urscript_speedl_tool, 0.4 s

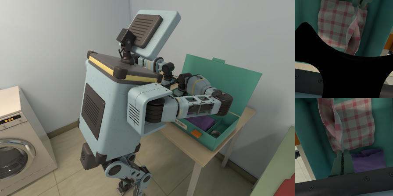R 218 620 884, -9 99 11, 79 1 61, 3. L 150 598 982, 4 100 -5, -79 1 -61, 2. Base. Camera 1547, -1 55 84, 100 2 0

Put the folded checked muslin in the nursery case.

speedl(in_tool([-0.007, 0.072, 0.042, 0.13, 0.05, 0.02]), a=5) # right
rq_move(255) # right
speedl(in_tool([-0.003, -0.081, 0.050, -0.13, -0.06, -0.01]), a=5) # left
rq_move(255) # left
set_base([0.000, 0.000, 0.000])
